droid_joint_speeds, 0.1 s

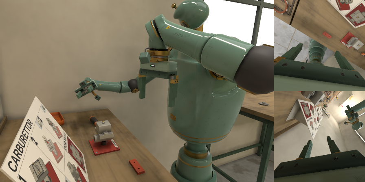R joints 45 29 -24 70 150 -86 -26, 566 -146 212, 14 99 0, -86 12 49, 50. L joints 98 60 -70 131 155 -134 -27, 340 243 282, 0 0 -100, 50 -87 0, 110. Torso joints 370. Base. Camera 554 780 444, -26 -94 -23, -96 26 3

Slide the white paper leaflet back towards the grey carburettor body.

[0.01, -0.01, 0.00, -0.02, 0.00, -0.01, 0.00, 0.55, -0.01, 0.00, 0.00, -0.01, -0.01, 0.00, -0.01, 0.00, 0.000, 0.007, 0.000, 0.01]
